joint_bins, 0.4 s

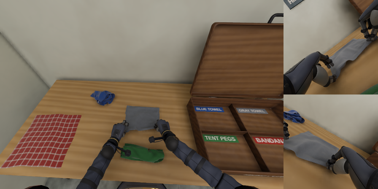R joints 1 25 -45 95 -26 -36 72, 461 -96 26, 27 22 -94, 96 0 28, 0, tips 15 42 125, 23 47 125, 7 52 126, -10 43 56, -22 42 51. L joints -16 8 -17 91 -25 -5 31, 454 108 26, 50 -17 -85, -83 18 -53, 27, tips 15 -26 124, 24 -68 125, 6 -68 125, -10 -41 66, -21 -39 60. Torso joints 864. Base. Head 0 50. Camera 127 0 771, 64 0 -77, 0 -100 0

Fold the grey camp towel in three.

128 128 128 128 128 128 128 0 128 128 128 128 128 128 128 128 128 128 128 128 128 128 128 142 149 100 161 157 44 128 78 128 126 128 128 128 128 128 128 128 128 128 128 128 128 128 128 128 128 128 128 128
